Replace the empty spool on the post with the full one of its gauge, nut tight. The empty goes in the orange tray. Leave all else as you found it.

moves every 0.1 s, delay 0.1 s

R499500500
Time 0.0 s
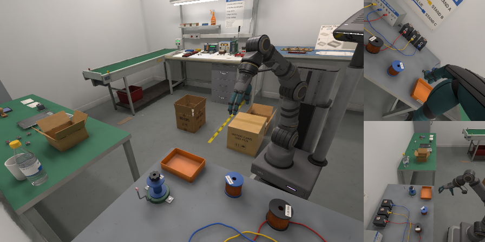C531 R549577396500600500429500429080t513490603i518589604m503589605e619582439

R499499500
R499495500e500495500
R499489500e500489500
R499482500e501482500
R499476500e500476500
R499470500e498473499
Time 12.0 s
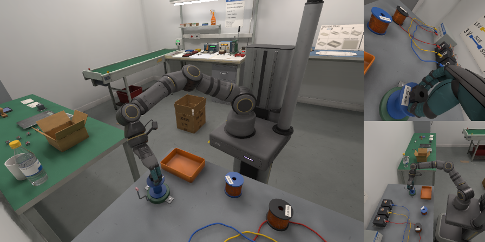C531 R471613354500600501542501409034t515515605i519561605m506563605e506559434

R501500501500577500500t498497499i500504500
R500501502499575500500t498499500i500502500
R499501502499571501500
R498499502498567501500t499501500
R498496501498563501500
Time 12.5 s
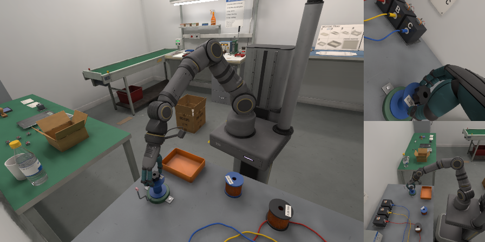C531 R471614355501600502441503419041t513512604i520565605m506566605e531534430

R498495501498563501500t500501500
R497495500499566502500
R497495500500572502500
R496495500501576503500
R497496500501578503500e492524454
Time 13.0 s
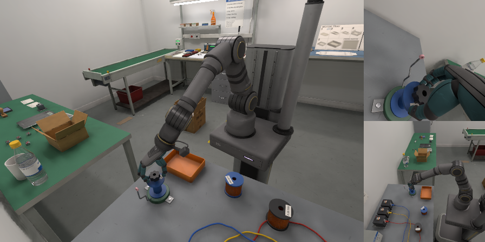C531 R471614355503600499401503485041t513513604i520566605m506566605e542531417

R498497500502579503500e484534452
R500498500502578502500
R501499500502573501500
R502500500502564501500t500503500i500498500m500498500
R502500500502546500500t500508500i500492500m500492500
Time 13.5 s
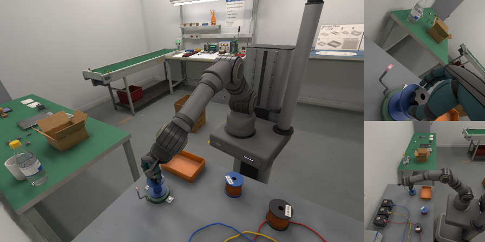C531 R470613355500600499436501576041t513513604i520566605m506566605e536543399

R502500500501524500500t500502500i500499500m500499500
R501500500501494500500t500509499i500496500m499497500
R500499501500467500500t501516496i500495499m499495498
R499499501500445500500t502522494i499490498m499491497
R500499501500432500500
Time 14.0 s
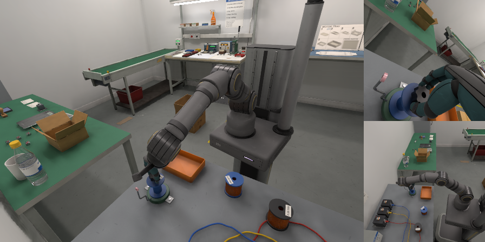C531 R471613355500600500444500583030t513519604i520560605m505562605e534550394

R500499501500425500500t501522494i499491498m500489497
R500499501500423500500
R500499502500423500500t500522493
R500499501500424500500t499523493
R500500501500428500500m501491497
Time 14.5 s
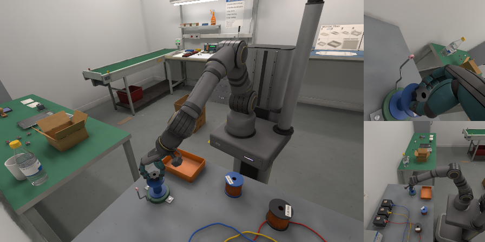C531 R471613355501600500400501501028t515519604i520559605m504560604e542534410

R499500501500432501500e481495542
R499500501499436501500
R498501501499436501500
R498500500499434500500
R498499500498429500500
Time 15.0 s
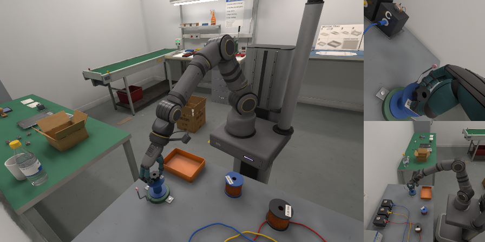C531 R471613355501600503444503417028t514519604i520559605m506561604e531534430

R498498500497425499500
R497498500497422499500
R497498500497423499500
R498499499497427499500t498522493
R498499499498436499500
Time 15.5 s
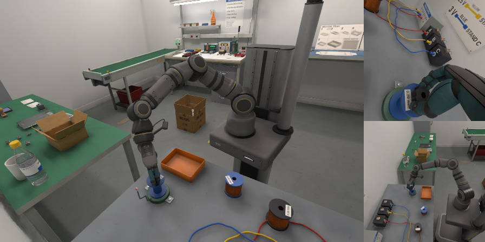C531 R471613355500600502530502405028t515519604i520559605m506560604e511550438

R499499499499455499500
R499499499499474499500
hold
hold
hold
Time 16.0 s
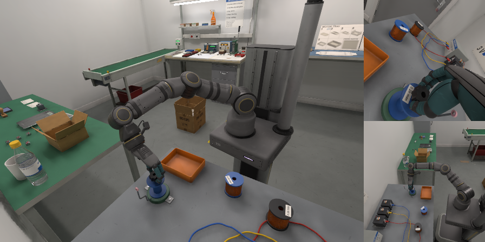C531 R471613355501600500571500430028t515519604i520559605m506561605e504564428

hold
R500500500500500500500
hold
hold
hold
R500500500
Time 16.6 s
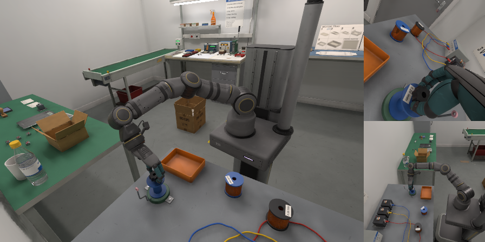C531 R471613356501600501571500430028t513520604i520559605m506561605e504564427

hold
hold
hold
Rt499520494m499490497
R499499498500499500500t499510498i500496499m500495499
R499499497500501501500t500499500i500501500m501500500
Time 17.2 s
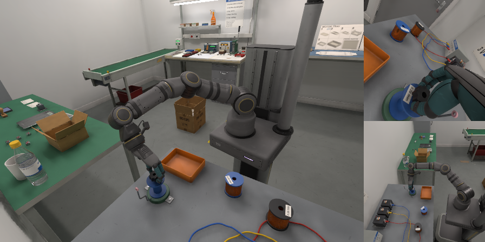C531 R471613356501600500571500430028t513520604i520559605m506561605e504564428

R499499497500516501500m500501500
R499499497500535501500t499499500i500502500m500502500
R499499499500555500500t499499500i500502500m500503500
R500499500499567500500t499498500i500503500m500504500
R500500501499574500500t500496500i500504500
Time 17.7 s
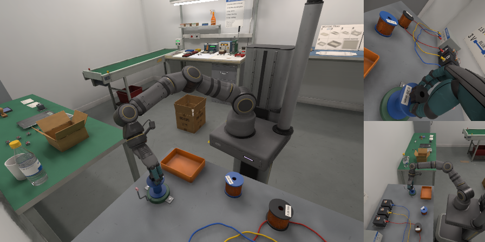C531 R471613355499600501550501413034t512516605i520562605m506563605e507558434

R501501501499576500500t501496500
R500502501500574500500t501498500
R499501501499570501500
R498499502499566501500i500501500
R498496501499563502500t500501500
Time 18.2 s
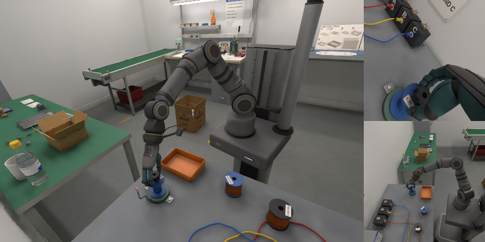C531 R471614355502600502456503410041t513512605i520565605m506566605e527536433

R499494501499562502500
R498494500499566502500m499500501
R498494500499571503500
R497495500500575503500
R497496500501578503500e493524454
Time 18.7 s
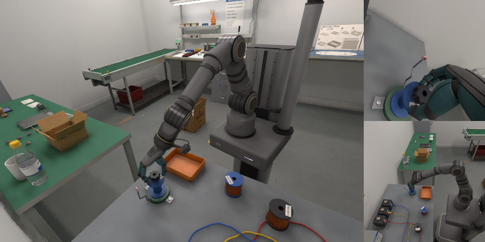C531 R471614355503600499401503484041t513513605i520566605m505566606e543532413

R498497500502578503500
R499498500502577502500
R501499499502572501500
R502500499502564501500t500503500i500497500m500496499
R502500500502545500500t500509500i500492500m500491499
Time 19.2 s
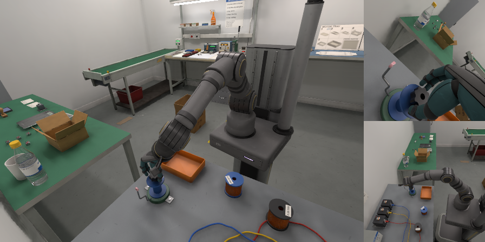C531 R470613355500600498428501569041t513513605i520566605m505566606e538543399

R502500500501524500500t500502500i500499501m500499500
R501500501501493500500t500508499i499497500m500497499
R500500501500468500500t501514497i499495499m500494498
R500499501500446500500t502520495i499491498m500491497
R500499501500433500500t501517496i499494499m500493498
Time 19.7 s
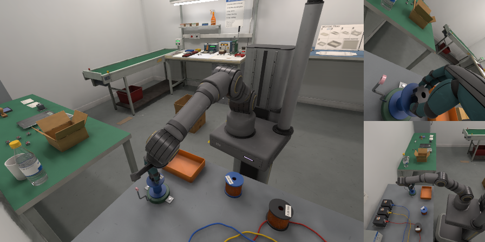C531 R471613355500600500449500586031t513518604i520561605m505561605e535549394

R500499501500425500500t500518495i499494499m500493498
R500499501500422500500
R500499501500422500500
R500500501500424500500
R500500501500428500500
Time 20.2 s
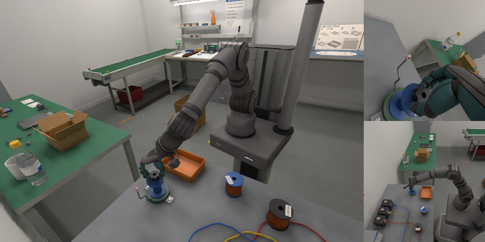C531 R471613355501600500400501509029t514518604i519560605m505560604e543534410

R499500501500433501500
R498500501499436501500e467503544
R498501501499436501500
R498500500499434501500
R498498500498430500500
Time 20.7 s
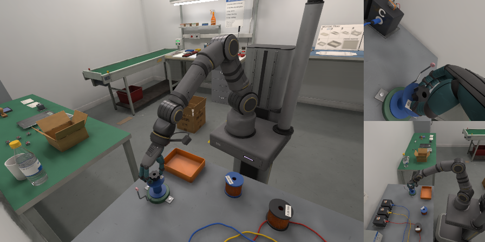C531 R471613355501600502431503428028t514519604i519560605m505561604e536532425

R498498499497426500500
R497498499497423499500t498517495i500493498
R497498499497423499500
R498499499498427499500
R498499499498436499500
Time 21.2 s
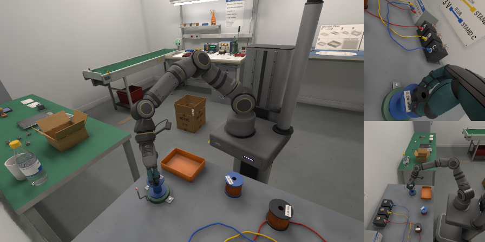C531 R471613355500600502520502402029t514518604i520559605m505560604e513549437

R499499499499454499500
R499499499499475499500t498514497i499496500m500495499
R499499499499505500500t499504500i500498500m500498500
R499499498500532500500t500499500i500500499m500501500e509478528
R499499498500554501500t500498500i500501500
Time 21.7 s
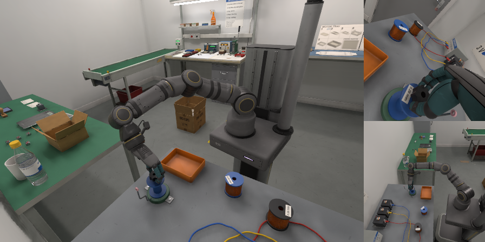C531 R471613355500600500569500428029t515518604i520560605m505560605e505562427

R500500499500567500500t500498500i500502500m500502500
R501500501500573500500t500498500i500503500m500503500
R501501501500576500500t500498500i500503500m500504500
R500501501500574501500
R499501502499571501500
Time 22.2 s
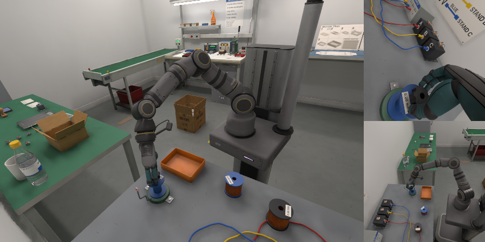C531 R471613354501600502494502400037t514514604i521563605m505563605e517544438

R498499502499566502500
R498496501498563502500i500501500
R499494500499562502500t499499500i500502500m500501500
R498494499499566502500
R498494500500571503500
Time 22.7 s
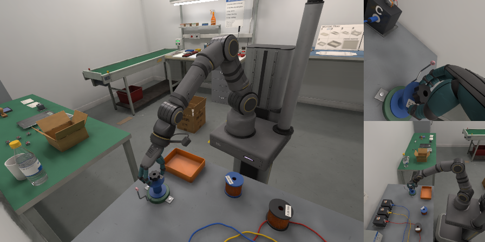C531 R471614355503600501418503442039t514513604i520565605m505565605e539531422

R497495500501575504500
R497496500502577504500
R498497500502578503500
R500498500502577502500e480542452
R501499500502572501500
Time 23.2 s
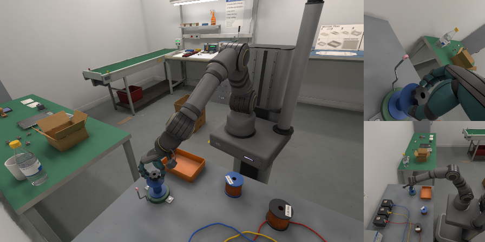C531 R470613355502600499406502535041t513512604i520566605m505566605e542537405

R502500500502564501500t500503500i500497500m500498500
R502500500501545500500t500509500i500492500m500492500
R502500500501523500500t500502500i499499500m500499500
R501499500500493500500t500509499i499497500m500497500
R500499501500467500500t500499500i500497500m500501500
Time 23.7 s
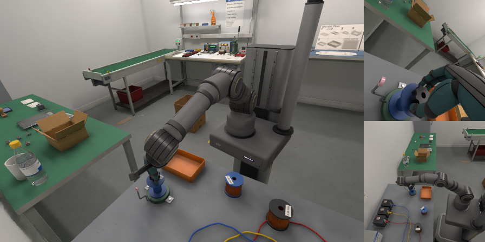C531 R471613355500600500458500591032t513517605i520561605m505562605e534552392

R499499501500446500500
R500499501500433500500i500496500
R501499501500426500500t499504500i499500500m500499500
R501500500500423500500t500513498i499497499m500495499
R501500500500422500500t501520495i499493498m500492498
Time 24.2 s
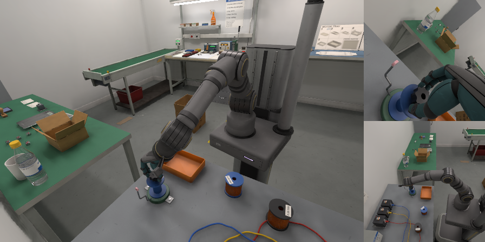C531 R470613355500600499413501549033t513515605i520558605m505563605e541539402

R501500501500422500500t500522494i499491498m500491497
R501500501500427500500t500521494i499490498m500492498
R500499502500433501500
R499500502499438501500m500491498
R498500501499437501500t499519495i499489497e455512547
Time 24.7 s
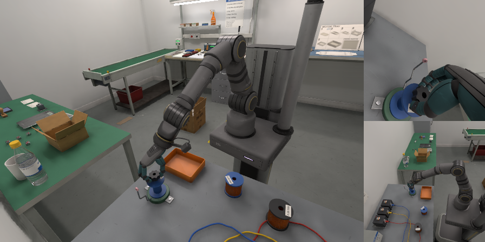C531 R471613355502600501412502453028t515519604i520559605m505561605e542531419

R498500500499435500500
R498499500498430500500
R498498500497426499500
R497498500497423499500
R497498500497423499500
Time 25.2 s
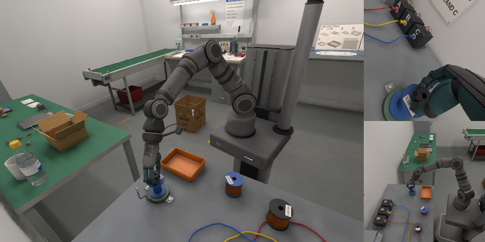C531 R472613355500600503479503402028t514518604i520558605m506560605e522539435

R497499500497428499500
R498499500498436499500
R498500500499455499500
hold
hold
